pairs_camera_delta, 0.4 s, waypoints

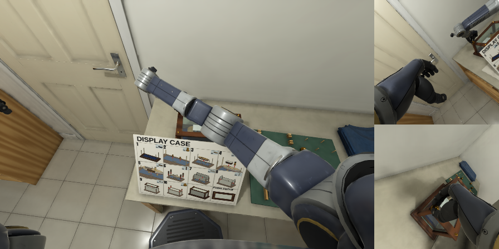R -33 -73 764, 0 55 84, 96 -22 15, 10, tips 14 36 123, 23 58 125, 6 63 124, -10 41 62, -22 40 56. L -457 -1 380, 8 38 92, -36 87 -33, 66, tips 15 -6 125, 21 -87 125, 4 -87 125, -12 -88 122, -27 -89 109. Base. Head -9 56. Camera 1577, 0 -55 -83

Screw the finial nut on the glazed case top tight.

R: position x=+0 y=+2 z=-4 rotation rx=-0.1 ry=-18.7 rz=-28.6 grip=+7 thumb thumb_x=+1 thumb_y=-7 thumb_z=+1 index index_x=+1 index_y=+1 index_z=+1 middle middle_x=+0 middle_y=+0 middle_z=+1 ring ring_x=+0 ring_y=-1 ring_z=+4 little little_x=+1 little_y=-1 little_z=+3 | L: position x=+1 y=+1 z=-2 thumb thumb_x=+0 thumb_y=+0 thumb_z=+0 index index_x=+0 index_y=+0 index_z=+0 middle middle_x=+0 middle_y=+0 middle_z=+0 ring ring_x=+0 ring_y=+0 ring_z=+0 little little_x=+0 little_y=-1 little_z=+0 | base forward=+0 left=+0 turn_left=+0.0
